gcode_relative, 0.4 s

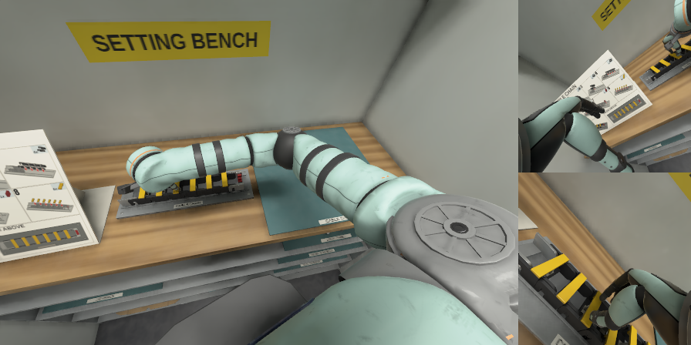R 510 -2 62, 0 0 -100, 95 -30 0, 11, tips 12 23 104, 13 55 105, 5 37 62. L 322 340 265, -1 0 -100, -100 -1 1, 81, tips 13 10 103, 18 -89 104, 3 -90 105. Base. Head -29 47. Camera 105 -38 542, 53 -33 -78, -48 -87 4

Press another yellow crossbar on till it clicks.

T1 G91 G1 X0.1 Y0.5 Z-3.6 A0.0 B0.0 C0.0 S10.7
T2 G91 G1 X-0.2 Y0.2 Z0.0
